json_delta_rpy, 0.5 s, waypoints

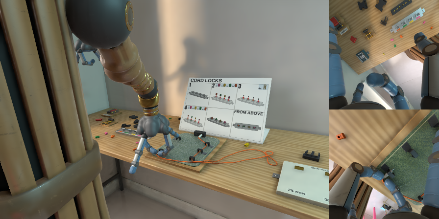R 366 -104 16, 7 -2 -100, -26 -97 0, 11, tips 0 -15 162, 146 0 158, 0 15 163, -146 0 158. L 577 342 344, 0 0 -100, 0 -100 0, 195, tips 0 110 179, 144 0 159, 0 -110 179, 26 0 114. Base. Camera -325 -431 419, 89 36 -27, 36 -93 -8

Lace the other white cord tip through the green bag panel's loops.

{"right": {"position": {"x": -6.9, "y": 2.0, "z": -0.7}, "thumb": {"thumb_x": 0.0, "thumb_y": -0.1, "thumb_z": 0.0}, "index": {"index_x": -0.1, "index_y": 0.0, "index_z": 0.1}, "middle": {"middle_x": 0.0, "middle_y": 0.1, "middle_z": 0.0}, "ring": {"ring_x": -0.4, "ring_y": 0.0, "ring_z": 0.2}}, "left": {"position": {"x": 0.2, "y": 0.1, "z": -0.1}, "rotation": {"roll": 0.0, "pitch": -0.1, "yaw": 0.0}, "thumb": {"thumb_x": 0.0, "thumb_y": -0.2, "thumb_z": 0.0}, "index": {"index_x": 2.0, "index_y": 0.0, "index_z": -1.5}, "ring": {"ring_x": 0.1, "ring_y": 0.0, "ring_z": -0.3}}, "base": {"forward": 0.0, "left": 0.1, "turn_left": 0.0}}
